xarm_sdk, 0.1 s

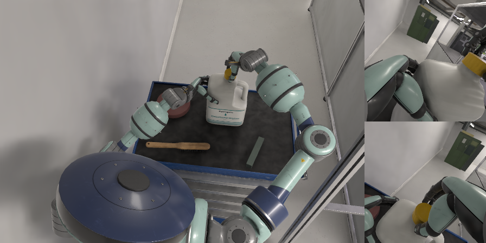R 688 -183 268, 7 23 -97, 99 9 9, 45, tips 15 17 125, 21 77 125, 4 78 125, -12 72 122. L 686 -130 163, 16 -87 -47, -98 -18 -1, 96, tips 15 15 121, 21 -110 121, 4 -109 124, -12 -107 122. Camera -211 -143 1122, 60 11 -80, 14 -99 -2
right.set_servo_cartesian([687.7, -183.3, 268.0, 174.4, -12.6, 96.4])
right.set_gripper_position(403)
right.move_thumb(15.2, 16.6, 124.6)
right.move_index(20.9, 76.5, 125.3)
right.move_middle(3.6, 77.6, 125.1)
right.move_ring(-12.5, 71.7, 121.8)
left.set_servo_cartesian([686.5, -129.8, 163.2, -179.2, -62.0, -80.6])
left.set_gripper_position(850)
left.move_thumb(14.9, 15.2, 121.0)
left.move_index(20.8, -110.5, 121.3)
left.move_middle(4.1, -109.4, 123.7)
left.move_ring(-12.4, -107.3, 121.8)

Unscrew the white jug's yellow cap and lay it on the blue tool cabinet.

right.set_servo_cartesian([689.0, -181.4, 268.5, 174.5, -12.8, 76.0])
right.set_gripper_position(527)
right.move_thumb(15.5, 8.4, 123.5)
right.move_index(20.9, 84.2, 125.3)
right.move_middle(3.6, 85.3, 125.1)
right.move_ring(-12.5, 82.9, 121.8)
left.set_servo_cartesian([685.3, -131.8, 162.1, -180.4, -62.0, -79.8])
left.set_gripper_position(842)
left.move_thumb(13.8, 4.5, 123.0)
left.move_index(20.1, -95.7, 125.5)
left.move_middle(3.3, -99.1, 125.6)
left.move_ring(-11.8, -99.3, 123.8)
